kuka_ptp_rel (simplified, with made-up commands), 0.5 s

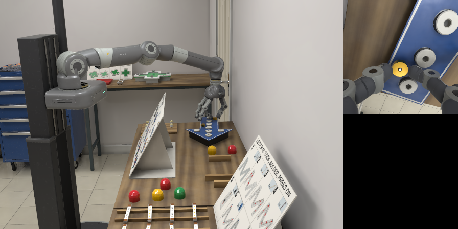R joints -45 82 -32 32 9 86 155, 669 455 72, -3 -1 -100, -88 -47 3, 22, tips 0 -24 175, 30 98 175, 0 21 178, -30 95 176. Torso joints 862. Base. Camera 873 -1678 700, -20 94 -28, 98 20 -3

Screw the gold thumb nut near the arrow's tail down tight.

PTP_REL {A1 0.73, A2 -2.05, A3 6.96, A4 2.09, A5 -7.64, A6 -2.83, A7 -47.00}
GRIP(30.0)
SET_thumb({thumb_x 0.0, thumb_y -1.1, thumb_z 0.0})
SET_index({index_x 0.0, index_y 19.8, index_z -11.9})
SET_middle({middle_x 0.0, middle_y 2.0, middle_z 0.0})
SET_ring({ring_x 0.0, ring_y 20.1, ring_z -11.9})
